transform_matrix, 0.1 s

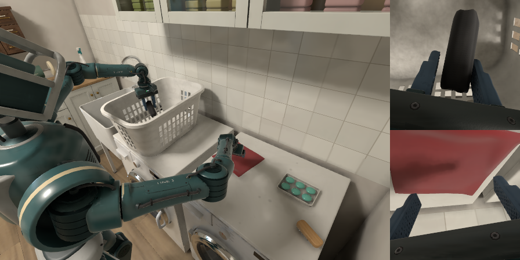R 693 -178 935, 55 21 -81, -34 94 2, 97. L 563 297 1098, 1 0 -100, -96 26 -1, 40. Camera 70 -585 1614, 55 59 -58, 69 -72 -7
right matrix: -0.763 -0.343 0.548 0.693 -0.270 0.939 0.213 -0.178 -0.587 0.015 -0.809 0.935; gripper: 0.097
left matrix: -0.265 -0.964 0.009 0.563 -0.964 0.265 -0.001 0.297 -0.001 -0.009 -1.000 1.098; gripper: 0.040

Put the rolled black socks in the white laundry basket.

right matrix: -0.763 -0.343 0.547 0.693 -0.270 0.939 0.213 -0.178 -0.587 0.015 -0.809 0.934
left matrix: -0.264 -0.964 0.009 0.563 -0.964 0.264 -0.002 0.297 -0.001 -0.009 -1.000 1.062; gripper: 0.028
